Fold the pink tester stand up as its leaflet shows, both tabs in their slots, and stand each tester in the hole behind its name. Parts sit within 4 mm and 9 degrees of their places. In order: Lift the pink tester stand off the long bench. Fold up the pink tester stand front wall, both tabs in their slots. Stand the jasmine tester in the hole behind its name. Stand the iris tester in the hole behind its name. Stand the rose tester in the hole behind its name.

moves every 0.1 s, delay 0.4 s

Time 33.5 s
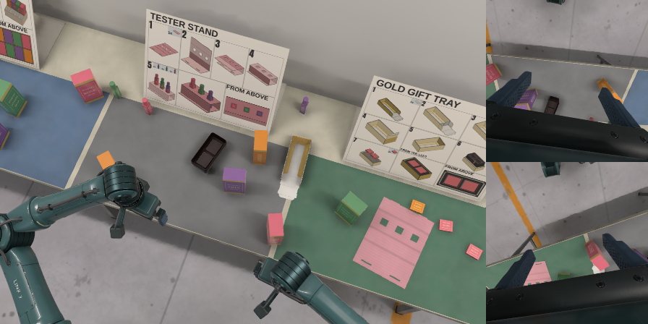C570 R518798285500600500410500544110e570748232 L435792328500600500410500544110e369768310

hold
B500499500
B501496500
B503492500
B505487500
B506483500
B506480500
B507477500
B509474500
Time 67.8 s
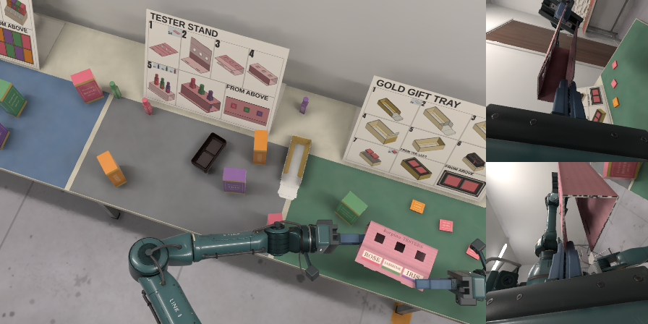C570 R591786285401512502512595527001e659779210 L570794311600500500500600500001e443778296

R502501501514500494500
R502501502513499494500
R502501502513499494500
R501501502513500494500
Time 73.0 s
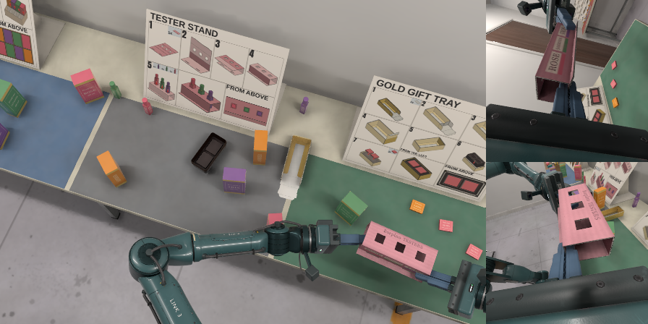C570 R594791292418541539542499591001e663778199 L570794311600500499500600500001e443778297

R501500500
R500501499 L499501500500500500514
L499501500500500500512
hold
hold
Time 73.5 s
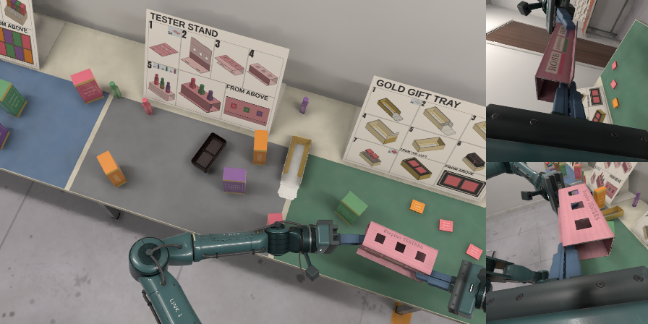C570 R594791292418542539542499591001e663778199 L570794311600500499500600500001e443778297

hold
hold
hold
L498499500
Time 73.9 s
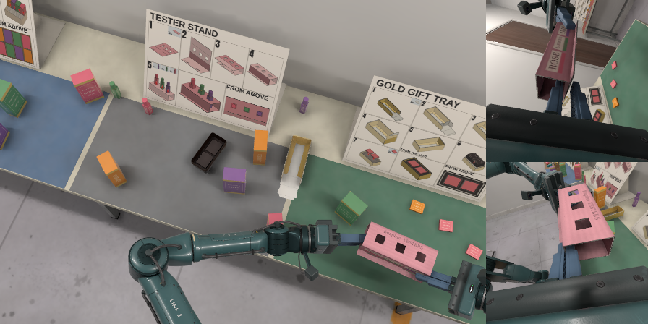C570 R594791291418542539542499591001e663778199 L570794311600500499500600500013e443778296

L495499500
L491500500
L488500500
L487500500
L487501500
L487501500
L487501500
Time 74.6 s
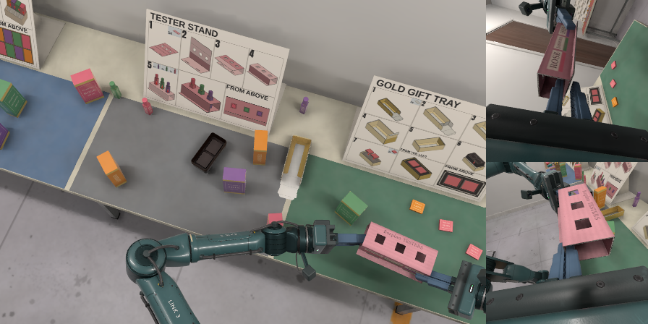C570 R594791291418542539542499591001e663778199 L568794311600500499500600500013e441777295

L490501500
L494500500
L497500500
hold
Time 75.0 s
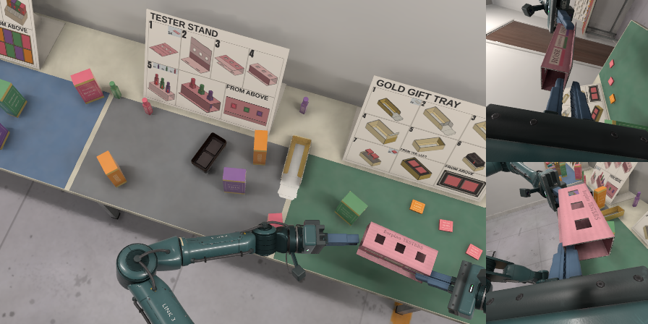C570 R594791291418542539542499591001e663778199 L562794311600500499500600500013e437775292

hold
hold
B500501500
B500502500
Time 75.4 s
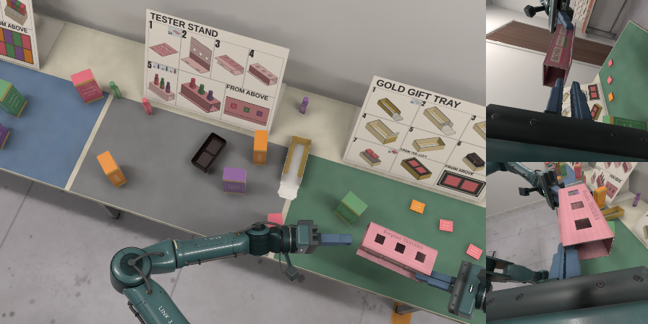C570 R594791291418542539542499591001e663778199 L559794311600500499500600500013e435774290

B501504500
B501507501
R500500501 B502509501
B502511501
B503513501
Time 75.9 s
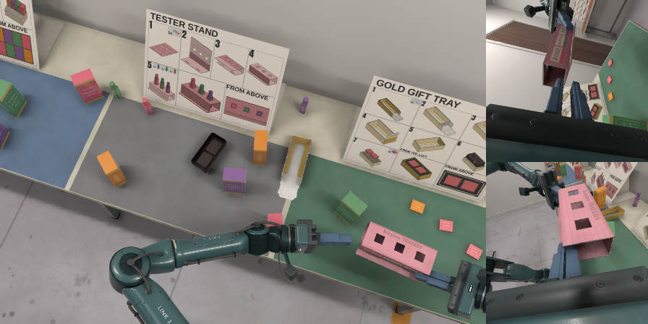C570 R593791292418542539542499591001e662778199 L558794311600500499500600500013e434774291

B503515501
B503517501
B503519501
B504521501
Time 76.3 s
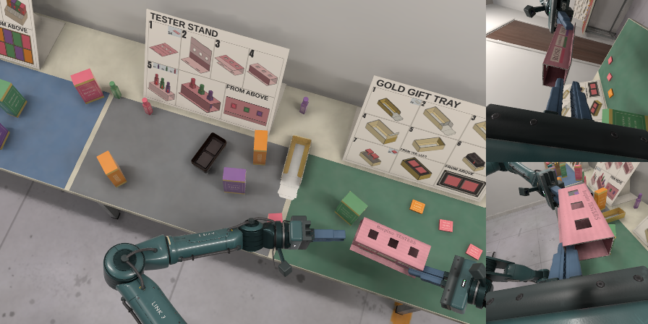C570 R590791295418542539542499591001e659778202 L554794314600500500500600500013e431774293

B505523502
B505525502
B505527502
B505528502
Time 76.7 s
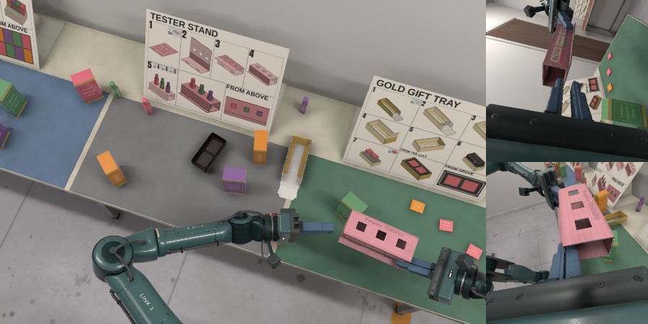C570 R583791299418542538542499591001e653778207 L547794319600500500500600500013e425774297

B506529502
B506531502
B506532502
B506534503
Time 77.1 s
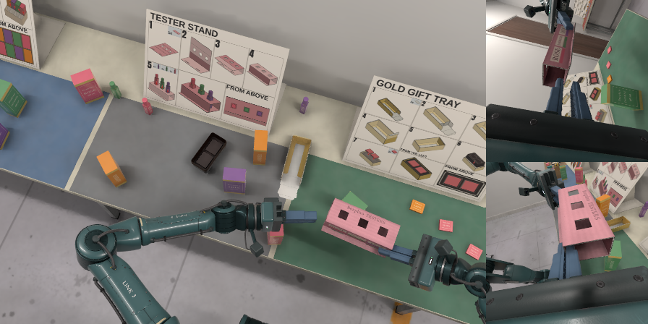C570 R573791307417542538541499591001e644778214 L537794326600500501500600500013e415774303

B507535503
B507536502
B507536502
B507538503
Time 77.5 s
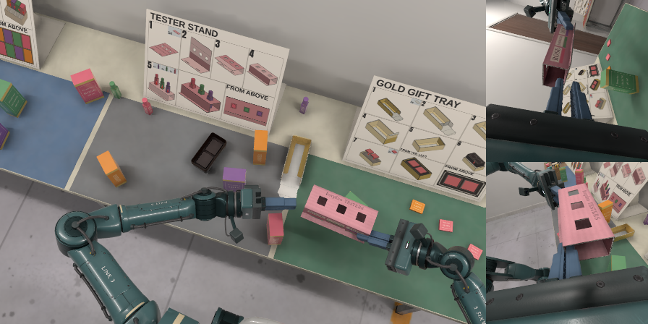C570 R561791315417542537541499591001e633778223 L525794334600500501500600500013e403774310

B507539503
B508539503
B508539503
B507539503
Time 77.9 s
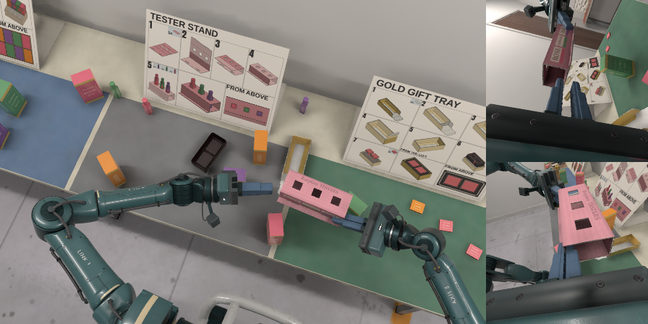C570 R547791325417542537540499592001e620778234 L511794344600500502500600500013e389774319

B507540503
B508540503
B508540503
B508540503
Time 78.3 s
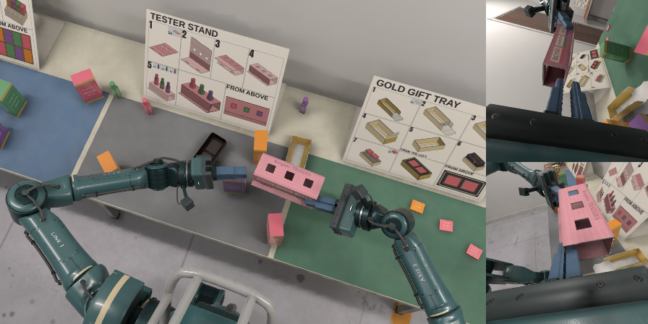C570 R532791336416542536539499592001e605778245 L495795355600500503500600500013e374774328

B507539503
B507538502
B507538502
B507538503
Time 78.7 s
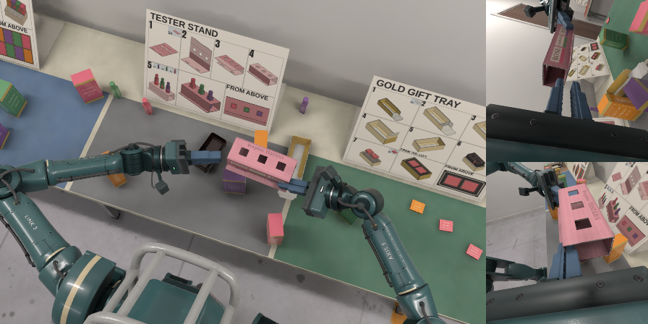C570 R516791347416542535538499592001e590778257 L479795365600500504500600500013e358774338

B507537503
B507536503
B507535502
B507534502
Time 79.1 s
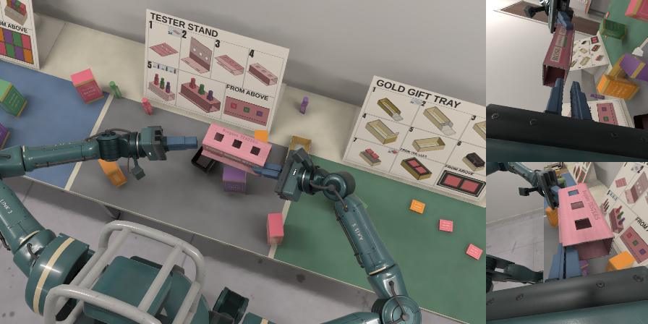C570 R501791357416542534537499593001e576778267 L464794375600500505500600500013e343774346

B506532502
B506531503
B506529502
B505528502
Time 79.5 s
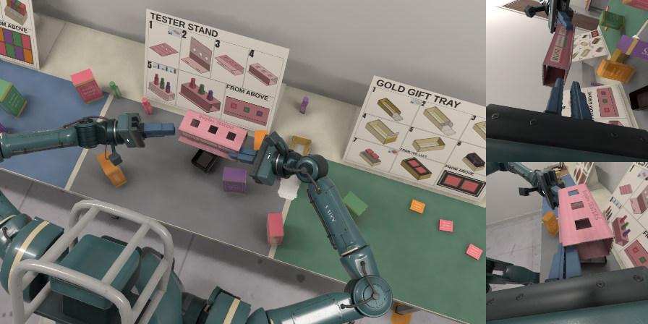C570 R486791367416542534537499593001e562778277 L450794384600500505500600500013e329774355

B505526502
B505525502
B504524502
B504522502
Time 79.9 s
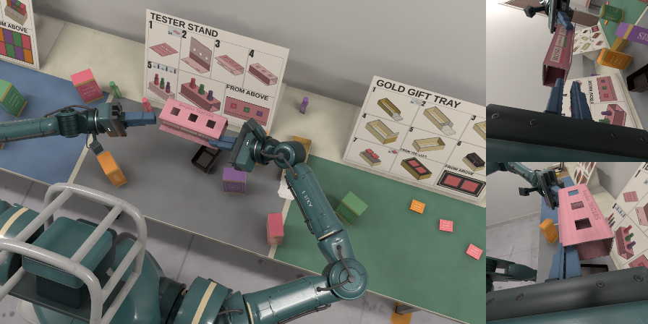C570 R474791375415542533536499593001e550778286 L437794392600500506500600500013e316774362

B504519501
B503517501
B503515501
B503513501
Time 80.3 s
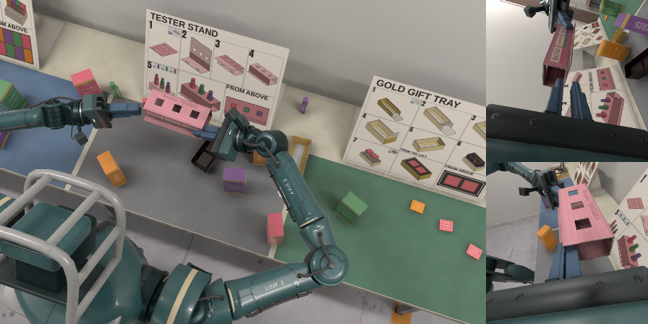C570 R464791381415542533535499594001e540778293 L427795398600500507500600500013e306774367

B502511501
B501509501
B501507500
B501504500
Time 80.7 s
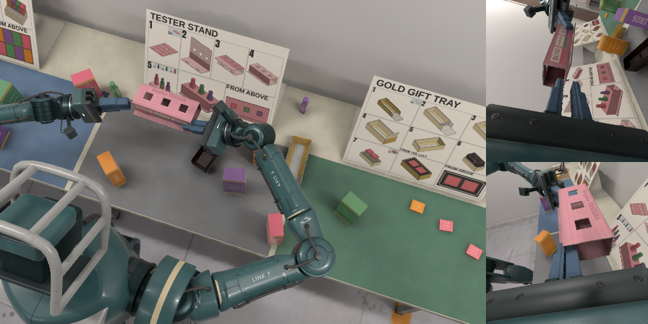C570 R457791385415542532535499594001e534778298 L420794402600500507500600500013e299774371

hold
hold
hold
hold
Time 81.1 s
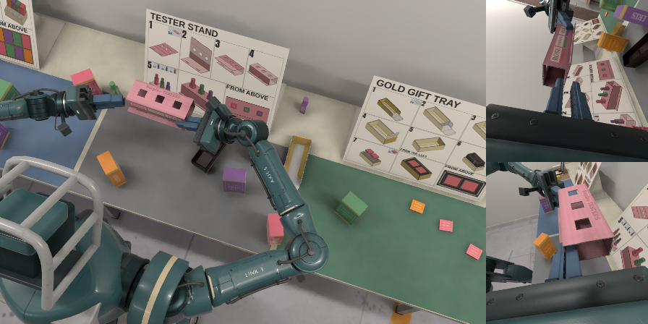C570 R454791387415542532535499594001e530778300 L417794404600500507500600500013e295774373

hold
L499500502501498501500
L497501504502496503500
L494502507504495505500
L493501510506493506500
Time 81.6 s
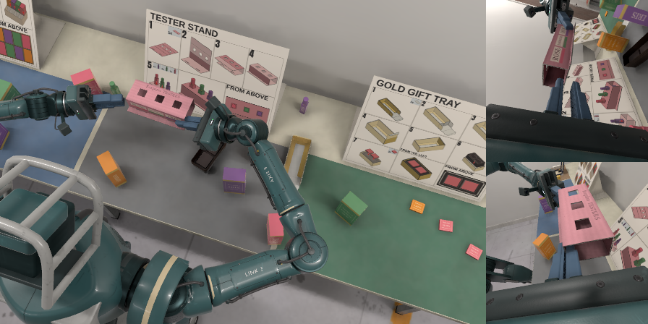C570 R454791387415542532535499594001e530778301 L417794404600500507500600500013e295774373

R499500500 L491502513507490509500
R498501500 L490503515507489511531
R496502500500501500500 L489503515508489512500
R495503500500502500500 L488504515508489513500
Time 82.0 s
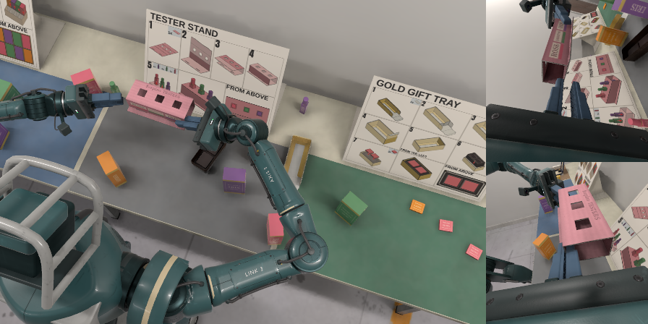C570 R454791387415542532535499594001e530778301 L416795406599504512496600503013e294774372

R493505499500503500500 L488505515507489514500
R490508498500503500500 L489505515506490515500
R487511498500504500500 L489505515505491515500
R485512499500505500500 L490506514504492515500
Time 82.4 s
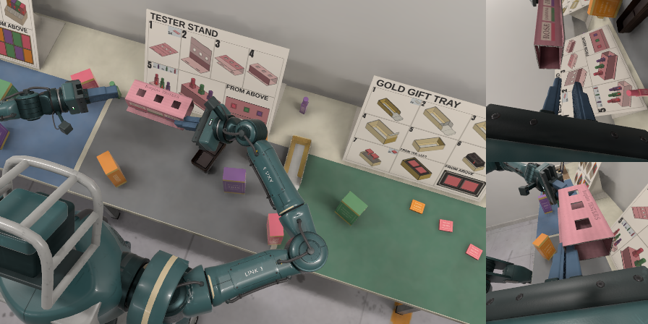C570 R453792387415542533535499593001e530778301 L411796412594516529479597512024e291773369

R483514499500505500500 L491507514503492516500
R482516499500506500500 L491507513502493516500
R482517499500506500500 L491507512501494516500
R482517499500506500500 L491507512500495516500
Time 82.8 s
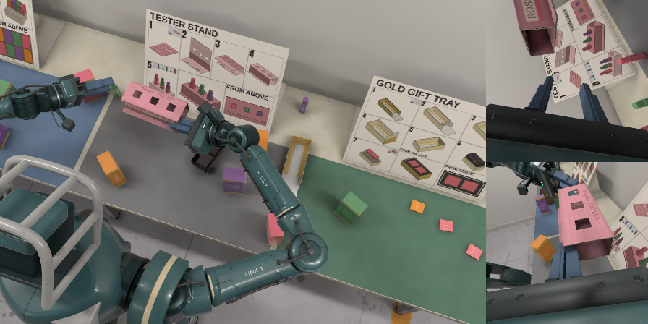C570 R449795387417542537540499592001e530779300 L406798419583533545457589517044e291769369

R482518499500506500500 L492508512500496516500
R481518499500506500500 L492508511499497515500
R483517499500505500500 L493507509498498514500
R486516499500505500500 L494506508497499512500
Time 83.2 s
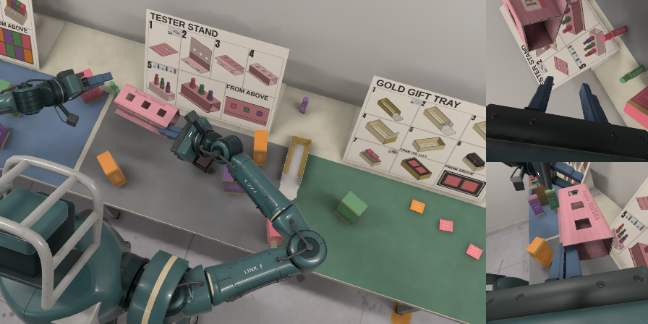C570 R441802386420542544548499588001e529779301 L402801424568549554435575514044e294765372

R487517498500504500500 L495506507497500512500
R486517497500504500500e495517508 L495507507497501512500
R487519497499504500500 L496508507496501512500
R487521499500505500500 L496509507494501513500
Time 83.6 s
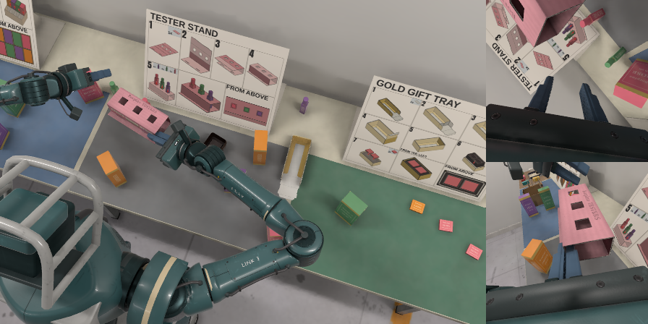C570 R433810386424542551555499583001e528776306 L399805429553564556419558510044e299761376

R487523500500505500500 L496510507493502514500
R489524500500505500500 L496510507492504514500
R490525500500504500500 L496510507491505514500
R492527499 L497511506491505513500e523492510
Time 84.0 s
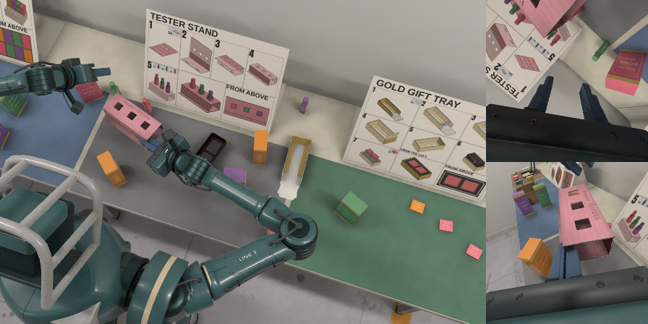C570 R427817385428542555560499580001e525781310 L397808432540575552410543508044e304757379

R496528500501501500500 L498511506490506512500
R499527500 L498510505489508512500
R500527500 L499511505488508511500
R500527500 L499511505488508510500
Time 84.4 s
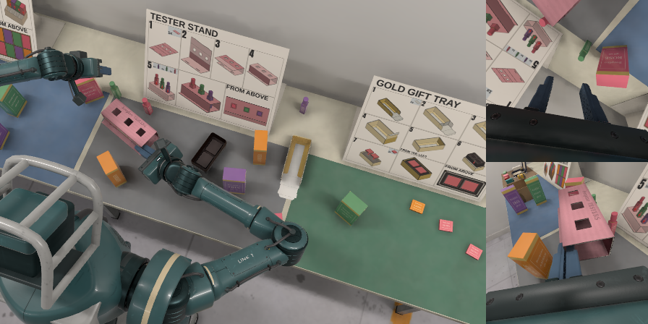C570 R421828385432542560565500576001e521799309 L395812435525588540403523509044e313753384

R500527500e492519492 L499511504488509509500
R500525500 L500509503489509507500
R500521500 L501508502491508505500
R500515500e495510495 L501506501493506504500
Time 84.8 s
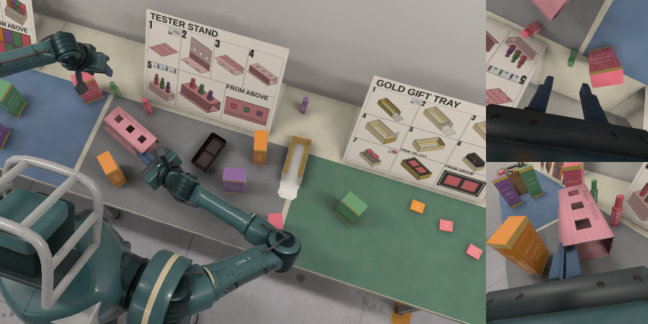C570 R420840385432541561566499575001e518808307 L394817438512597522402508517044e323752388

R501510500 L500504501495503503500
R501505500 L500502500497502501500
R500502500 L500501500499501500500
hold
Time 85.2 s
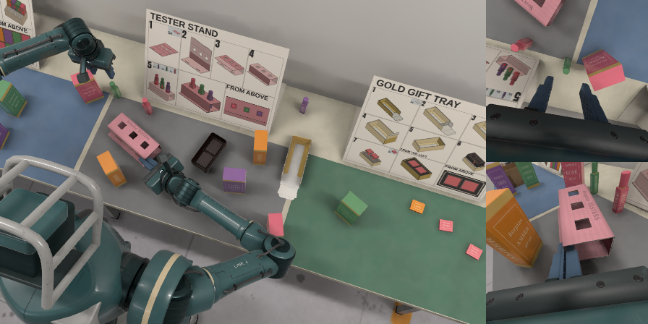C570 R420851385432541560566499575001e515815305 L394821439503600505404501529044e333755392

hold
R500502500
R500504500 L500500500
R499505500
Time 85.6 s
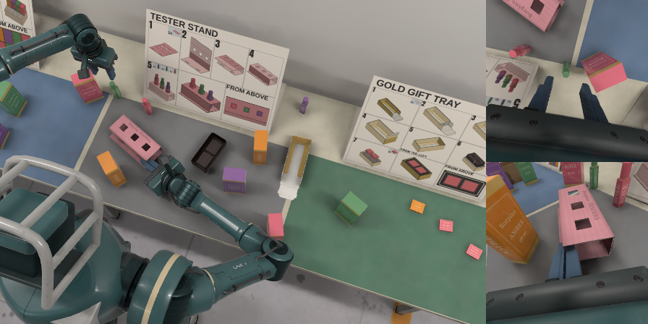C570 R420854385432542561566499575001e514817303 L394822439500600500406500533044e336757393

R499504500
R500503501
R501502501
hold
